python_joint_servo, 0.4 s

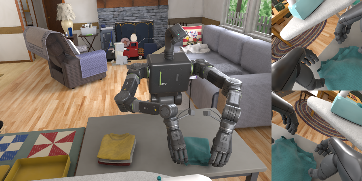R joints 86 21 -69 72 55 -71 56, 675 -64 841, -7 23 -97, 99 -5 -9, 52, tips 15 13 125, 21 80 126, 4 80 125, -13 81 121, -28 83 109. L joints 95 16 -84 47 91 -58 10, 704 64 842, -18 -17 -97, -91 40 9, 52, tips 15 -13 124, 21 -80 125, 4 -80 125, -13 -81 122, -27 -82 109. Torso joints 183. Base. Camera 1422 -320 1547, -90 6 -42, 8 100 -4
right.servo_j([1.500, 0.363, -1.213, 1.250, 0.954, -1.243, 0.982])
right.gripper.move(0.052)
right.move_thumb(0.015, 0.013, 0.125)
right.move_index(0.021, 0.080, 0.126)
right.move_middle(0.004, 0.080, 0.125)
right.move_ring(-0.013, 0.081, 0.121)
right.move_little(-0.028, 0.083, 0.109)
left.servo_j([1.665, 0.277, -1.461, 0.826, 1.597, -1.012, 0.174])
left.gripper.move(0.052)
left.move_thumb(0.015, -0.013, 0.124)
left.move_index(0.021, -0.080, 0.125)
left.move_middle(0.004, -0.080, 0.125)
left.move_ring(-0.013, -0.081, 0.122)
left.move_little(-0.027, -0.082, 0.109)
torso.move(0.183)
base.move(0.000, 0.000, 0.000)

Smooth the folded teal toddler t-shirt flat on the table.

right.servo_j([1.487, 0.362, -1.214, 1.242, 0.935, -1.221, 0.990])
right.move_little(-0.028, 0.082, 0.109)
left.servo_j([1.650, 0.273, -1.462, 0.823, 1.581, -0.980, 0.184])
left.gripper.move(0.053)
left.move_thumb(0.014, -0.013, 0.124)
left.move_index(0.021, -0.081, 0.125)
